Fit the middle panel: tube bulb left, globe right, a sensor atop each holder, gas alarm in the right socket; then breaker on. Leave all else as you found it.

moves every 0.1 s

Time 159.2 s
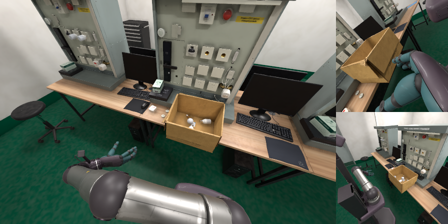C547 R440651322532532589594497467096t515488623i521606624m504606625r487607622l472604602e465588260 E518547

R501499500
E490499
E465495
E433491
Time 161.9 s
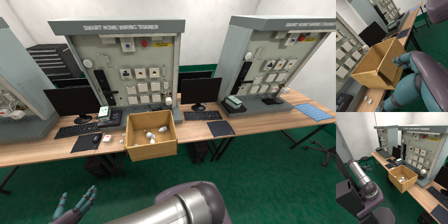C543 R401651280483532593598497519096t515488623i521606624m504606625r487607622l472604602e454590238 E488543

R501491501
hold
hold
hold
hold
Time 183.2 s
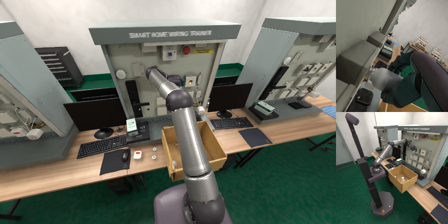C543 R519609432533591524591462518040t516517624i524573625m506573625r490543556l478542551e511567331 E488543

R503499499497500515500t500506499i500497499m500497499
R501499498499500507500t500499500i500501500m500501500
R500500496503499500500t500497500i500503500m500503500
R499500495508498495500t500495500i500505500m500505500
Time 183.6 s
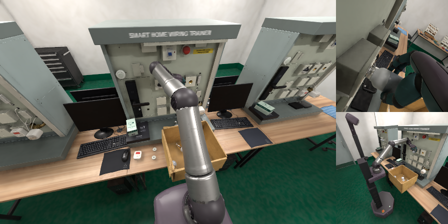C543 R519609432521595522595474518044t516515624i524575626m506575625r490543556l478542551e515566330 E488543

R499500493517495489500t500485500i499518500m500517500r500498503l501498502
R499501492525492484500t499489500r500497504l500499503
R500503491530488476500i500510500m500510500r500498506l501498506
R500505490532485468500
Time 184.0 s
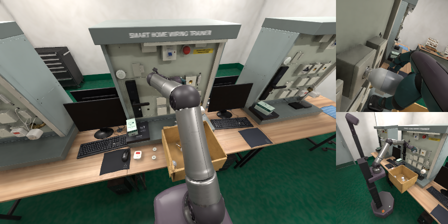C543 R519609431535581548586452517072t515504625i524591626m506591625r490540560l478540554e513557321 E488543

R499507491531481460500i500498500m500499500l500500503
R499507492530478454500r500500502l500500502
R501508493527475450500r500500502l500500502
R502507494523473448500r500500502
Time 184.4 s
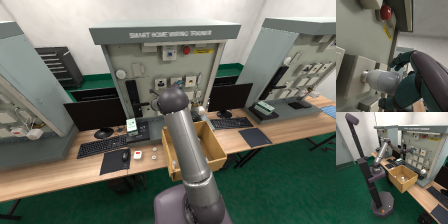C543 R520610430550540577552415510071t515503624i524590626m506590625r490540563l478540558e502560321 E488543

R504506494518471447500r500500502
R505505495514470446500
R506504495509470444500
R507503495504471443500
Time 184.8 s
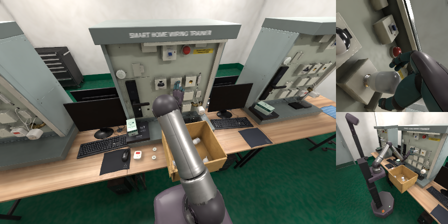C543 R519610429524492597479402497071t515503624i524590626m506590625r490540566l478540559e497572329 E488543

R507501496500474442500
R507499496497478442500e496523513
R506499497497484442500e491521508
R504498498498489442500t500505500i500497500m500496500e486519504
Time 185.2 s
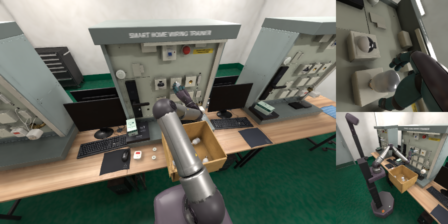C543 R520611428489491599422439486071t515503624i524589626m506590625r490540566l478540559e495580333 E488543

R502498498501494443500e481519500
R501497498504497443500i500497500m500496500
R501498498507499444500t500503500i500499500
R501498499510500445500t501510500i500495500m500495499r500500498l500500499
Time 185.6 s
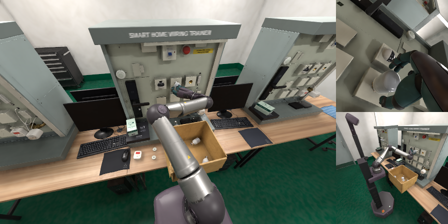C543 R520611427481500598402505481063t515508624i524586626m506586626r490540566l478540559e488587333 E488543

R501499499511500446500t500503500i500499500m500498500r501500500l500499500e470532494
R500499499511500449500t500498500m500501500r500500501
R500499499508500460500
R500498499506500473500
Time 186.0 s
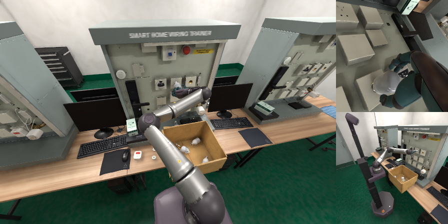C543 R520611427481501598424564485060t515510625i524585626m506585625r490540566l478539559e478598330 E488543

R501498499503500486500
R502499499
hold
hold
hold
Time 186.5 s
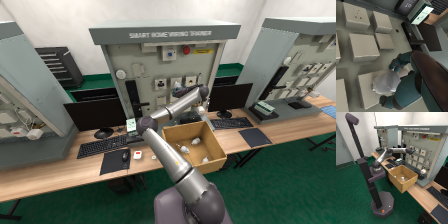C543 R520611427481501598433573486062t515508624i524585626m506585625r490540566l478539559e476601330 E488543

R501500500500501503500t500506500i500495500m500494500
R501500500499501506500t500512500i500489500m500488500
R501499500498501511500i500489500m500488500
R501499499497500517500t500511500i500489500m500489500
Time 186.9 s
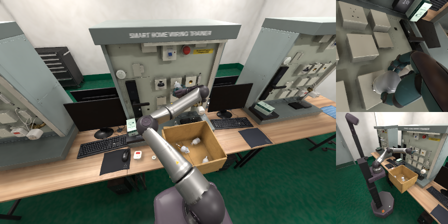C543 R520611428482501598428569486043t515517625i524576626m506576625r490540566l478539559e477599330 E488543

R501499499494500534500t500498500m500499500e518479506
R502499499490500551500t501503499i500498499m500498499r500500499
R502499499487500564500t502510498i499497499m500497498r500500497l501501498
R502498499486500568500t503516497i499495498m500494498l501501497
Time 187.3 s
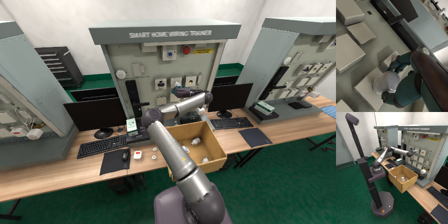C543 R520611428482501598404520482041t514518624i524574626m506574625r490540565l478539559e485589332 E488543

R501498499487499569500r500500497e535471506
R501499499487500569500t503515498i499492499m500491498r500500497l501500498
R501499499487500568500t502514498r500500497l501500498
R501499498486500568500r500500497l500500498
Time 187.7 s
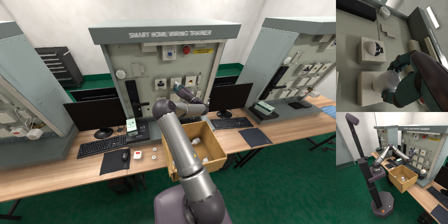C543 R520610428482501598423438486040t515519624i524574626m507574625r490540562l479539555e497579333 E488543

R501499499486500568500r500500497l500500498e524478497
R501499499487500568500
R501499499487500568500m499493498r500501497l500501498
R501499499487500568500
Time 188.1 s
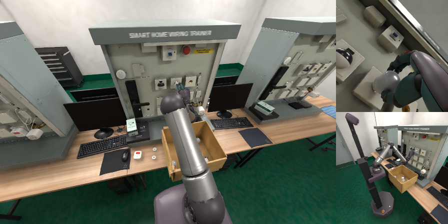C543 R520611428481500598496400499040t516518624i524573626m506573625r490540559l479540553e505571331 E488543

R501499499486500568500e518472483
R501499499486500568500r500501499l500501499
R501499499486500568500
R501500499486500568500
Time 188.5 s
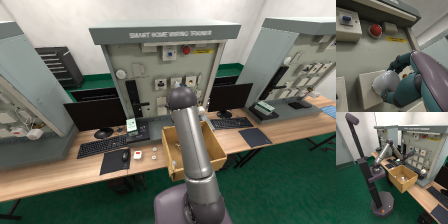C543 R520611428481500598572432514040t515518624i524573626m506573625r490542557l478541552e513560324 E488543

R501500499486500568500r499501499l500501499
R501500499485500568500
R501499499485500568500
R501499499486500565500t500512498i499495499m500495499
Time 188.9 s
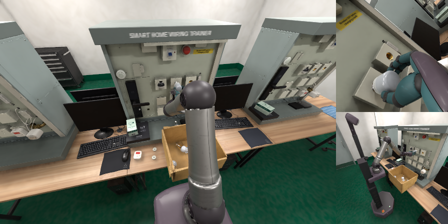C543 R520611428481499598597512519040t515518624i524573626m506573625r490542556l478542551e522549314 E488543

R501499499490500548500t500504500i500498500m500498500
R501499498494500527500t500499500i500501500m500501500
R501499499499500502500t501497500i500503500m500503500
R501499499503500482500t501495500i500505500m500505500
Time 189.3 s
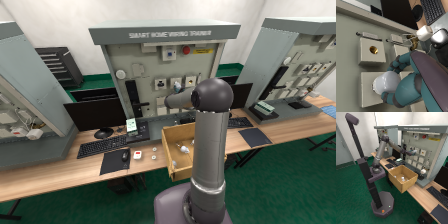C543 R520611428482499598583553516043t514517625i524574626m506574626r490542556l478542551e527545307 E488543

R501500499507500460500t501490500i500511500m500511500r500499504l500500503
R502500499511500444500t500493500i500509500m500509500l500499504
R500500499513500434500t500497500i500505500m500505500r500500505l501497506
R500499499515500431500r500499505l501499503
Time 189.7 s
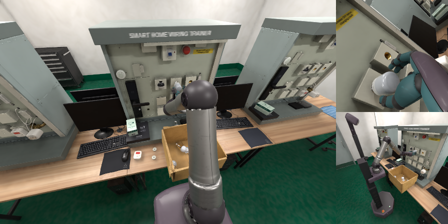C543 R520611429481501598598495519061t515508625i524585626m506585626r490541560l478541555e520551316 E488543

R499499498515499430500m501500500r500500504
R500499498515499430500l500500502
R500499498515499430500r500500502e474535527
R500499499516499430500
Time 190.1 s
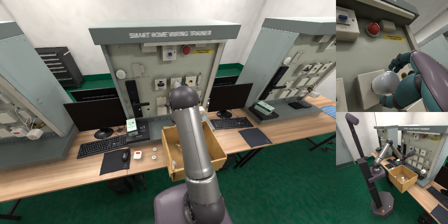C543 R520611428481501598559420512060t515509625i524584626m507585626r490541564l478540558e511562326 E488543

R499500499515499430500
R499500499515499431500r500499501l501500501
R500500498515499431500e479528513
R500499498515499431500
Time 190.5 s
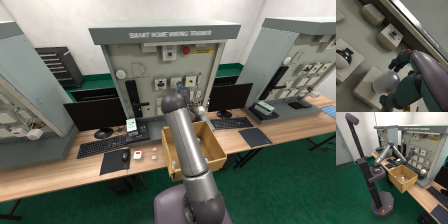C543 R520611428481501598488401499060t515509625i524584626m507585626r490540566l478540559e504572332 E488543

R501500498515499431500l500499501
R501500499514499431500
R501500499514500431500e471526501
R501499499514500432500
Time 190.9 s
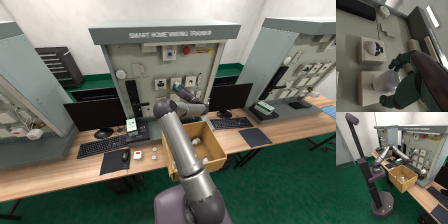C543 R520611428482501598412456484060t515509625i524584626m507585626r490540566l478539560e495580333 E488543

R500499499514500432500
R501498499514500432500e464534494
R501498499514500431500
R501498499513500436500t500505500i500495500m500494500
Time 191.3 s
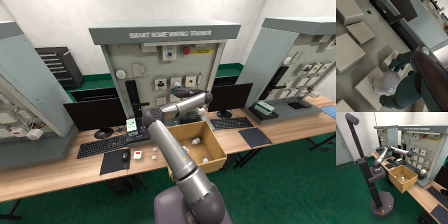C543 R520611428482500598410540483060t515509625i524584626m507585626r490540566l478539560e482592331 E488543

R500498499509500458500t500511500i500489500m500488500
R501498498503500484500t500511500m500488500
R502499499499500504500t500511500i500493500m500494500
R502499499497500516500t500499500
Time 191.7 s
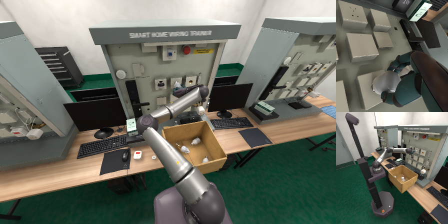C543 R520611428481501598429569486042t515518625i524575626m507575626r490540566l478539560e477598330 E488543

R502499499493500534500t501503499i499496499m499496498l501500499e519479507
R502499499490500552500t502509498i499493498m499493497r500500497l501500497
R502499500487500564500t502515497i499493498m500493497
R502499499486500569500m500494499r500500497e537467508
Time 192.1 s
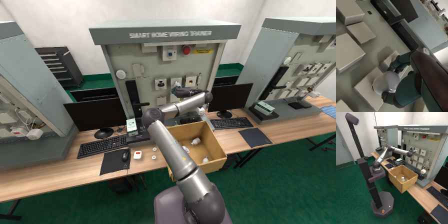C543 R520611428482500598404521482040t514518624i524573625m506573625r490540564l479539557e485588332 E488543

R502499499486500569500t503514498i499492499m500492499r500500497l501501497
R502499499486500569500i499491499
R502499499486500569500r500500497
R502499499486500569500r500501497l500500498e527479499
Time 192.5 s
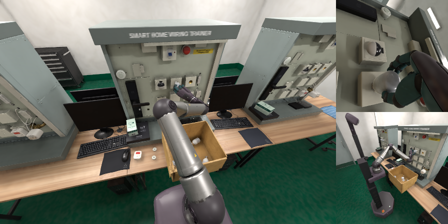C543 R520611428481501598422439485040t514518624i524573626m506573625r490540561l479540555e498578333 E488543

R502500499486500569500
R501500499486500569500r500501497l500500498
R501500499486501569500
R501500499486501568500
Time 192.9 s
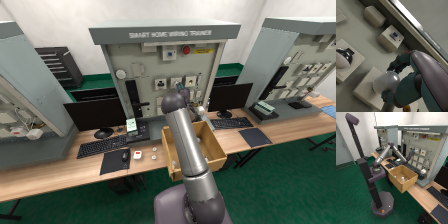C543 R520610429481500598496400499039t515518624i524573626m506572625r490541558l479540552e506570331 E488543

R501500499486500568500r500501499l500501499e517473484
R501500499486500568500
R501500499486500568500
R501499499486500568500t502515497r500501499l500501499
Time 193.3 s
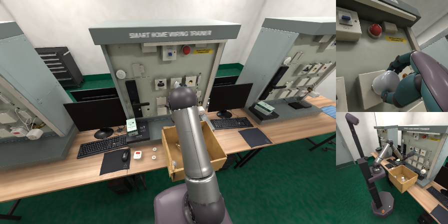C543 R520611429481500598565425512039t515518624i524573626m506572625r490541557l478541552e513560325 E488543

R500499499486500568500
R500499499486500568500
R500499499485500568500t502513498i498493498m500495498r499501499
R500499499486500564500t502510499i499495499m500496499
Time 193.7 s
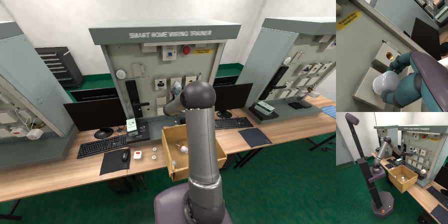C543 R520611429482499598598512518039t515517624i524572626m506572625r490542556l478542551e522550314 E488543

R500498499490499544500
R500498498495499522500t502512498i499494499
Rt502511499
hold
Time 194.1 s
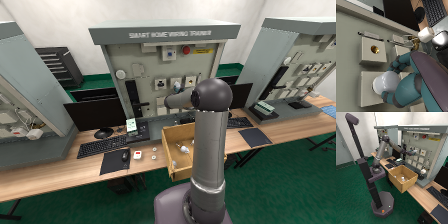C543 R519611429481500598585551516040t514518624i524573626m506573626r490543555l478542551e527545308 E488543

hold
hold
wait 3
R501498498500500504500t501505499i499497499m500497499
R501498498499500505500t500499500i500499500m500499500
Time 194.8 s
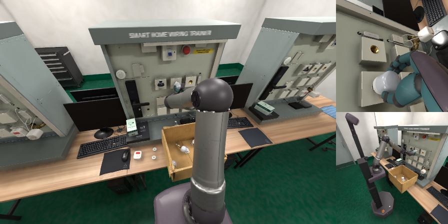C543 R520611429481500598584552516041t514518624i524574625m506574626r490543555l478542551e527545308 E488543

R501498498501500496500t500498500i500502500m500502500
R501499498504500481500t501496500i500504500m500504500
R501500499508500460500t501490500i500511500m500511500r500499502l500499501
R501501499511500444500t501492500m500511499r500498506l501497503
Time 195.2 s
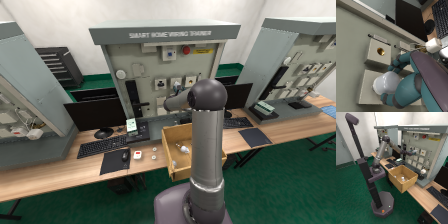C543 R520610429481500598595525518055t514511625i524581626m506581626r490542556l478541551e525547310 E488543

R500500499514500435500t501495500i500506500m500507499r500499504l500499504
R500499499515500432500m500501500r501498504l501499503
R500499499515500431500t500501500r500499505l501500506
R500500498515500431500e472535530
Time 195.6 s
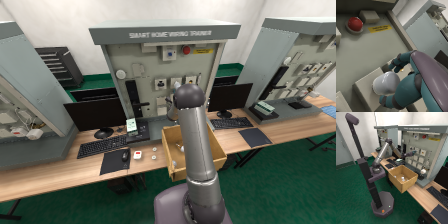C543 R520610429481501598581443516061t515509625i524585626m506585626r490540563l479539557e516556321 E488543

R500500498515500431500r500501503
R500500498515499431500r500500502
R501500499515499431500r500500501
R502500499515499431500
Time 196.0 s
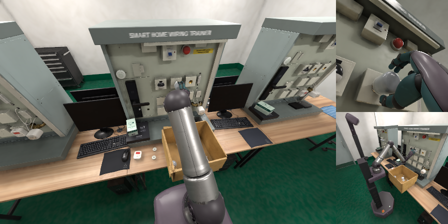C543 R519610429481501598509400503060t515509625i524585626m506585626r490540566l479540559e508567329 E488543

R501500499515500431500e479528513
R501500499515500431500
R501500499514499431500
R501500498514499431500e474523503
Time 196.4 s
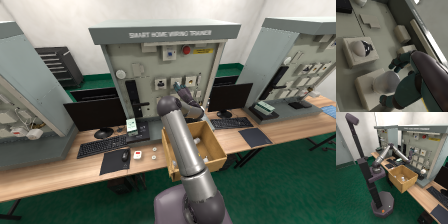C543 R520610429481501598431429487060t515509625i524585626m506585626r490540566l479540559e500576333 E488543

R501499498514499431500
R501499499514500432500
R501498499514500432500e466528496
R502499499514500432500
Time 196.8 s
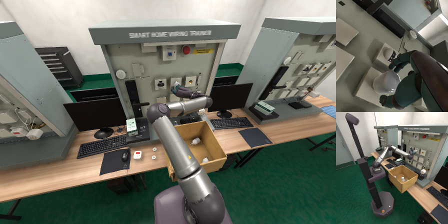C543 R520611428482501598402508482060t515509625i524585626m506585626r490540566l479540559e489584332 E488543

R501499499514500431500
R500498499513500436500t500505500i500495500m500494500e463542490
R500497499509500458500t500511500i500489500m500488500
R501497499504500484500t500511500i500489500m500488500
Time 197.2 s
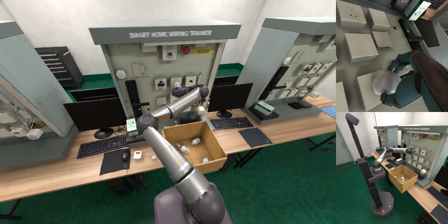C543 R519610429481500598430570486046t515516625i524578626m506577626r490540566l479540559e477597329 E488543

R503498499500500505500t500511500i500489500m500494500
R503500499497500516500t500497500i500494500m500498500
R502500499493500534500t501503499i499497499m500496498
R502499500489500552500t503509498i499495498m500493497r500501498l500500498
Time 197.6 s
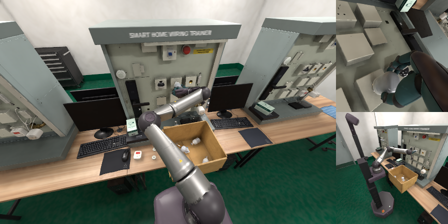C543 R520611429481500598414549484042t515516625i524573626m506573625r490540566l479540559e480594330 E488543

R502498500487500565500t502511498i499497499m500494498r500500497e537464509
R502498499486500569500t502511498i499496499l501500497
R502498499486500570500t501512498i499494499m500493498r500500497
R501498499486500570500t501513498i499493499m500492498r500500497l501501498e533477505
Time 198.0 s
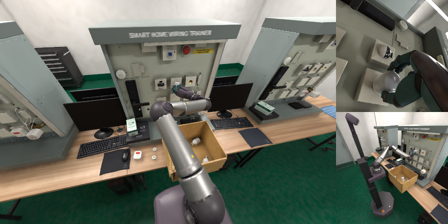C543 R519611429481501598408466483040t515518624i524574625m506574625r490540562l479540556e493582333 E488543

R501499498486500569500l500500498
R501499498486500569500r500500497l500500498
R502499499487500569500l500500498
R502499499487500569500
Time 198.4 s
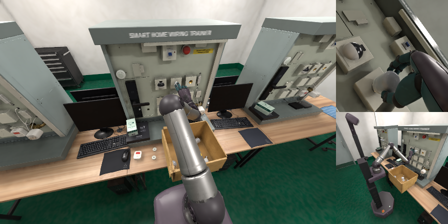C543 R520611429481500598467406494040t516518624i524573625m506573625r490540559l479540554e503574333 E488543

R502499499486500568500r500501498l500501498e518478491
R501499498486500568500
R501499498486500568500
R501500498486501569500r500501499l500501499
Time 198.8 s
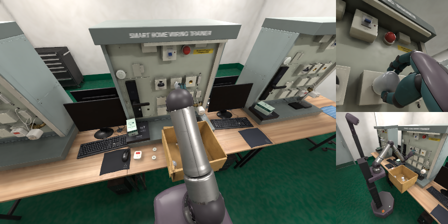C543 R520611429480500598549413509040t515518624i524573625m506573625r490541557l478541552e510566328 E488543

R501500498486500569500
R501500498486500568500
R501499499486500565500r499501499l500500499
R501500498487500560500
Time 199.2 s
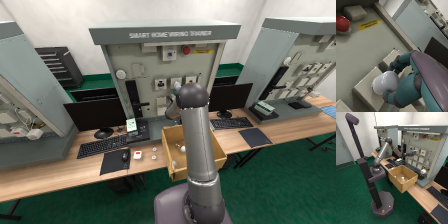C543 R520611429481499598594471518039t512518624i524573625m506572625r490542557l478542551e518555320 E488543

R500498498488500554500t506513498r499501499
R500498498490499548500t510513498
R500497499491499541500
R500496499493499533500t514513498i498493498
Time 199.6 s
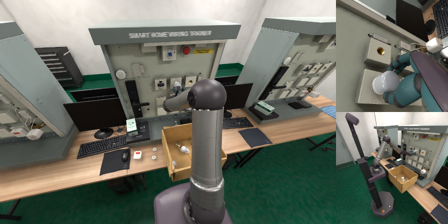C543 R519611429481499598591538518039t512519624i524573625m506573625r489543556l478542551e526548311 E488543

R500497499495500521500
hold
hold
Rt502512498i498494499r500501500
